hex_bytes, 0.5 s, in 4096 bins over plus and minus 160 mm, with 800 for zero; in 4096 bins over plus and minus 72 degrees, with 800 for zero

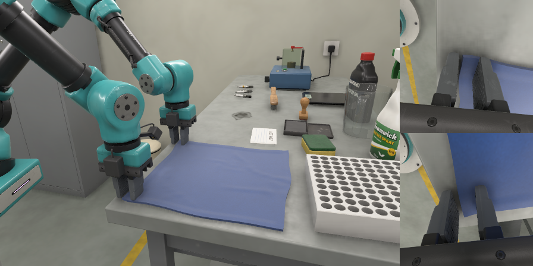R -160 328 514, 1 100 -1, 95 -1 -32, 22. L -71 328 785, 1 100 0, 94 -2 -33, 20. Camera 1243, -1 37 93, 100 3 0

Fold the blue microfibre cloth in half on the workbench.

8008657F88027FA7FFF6B8048607FE809802801FA4
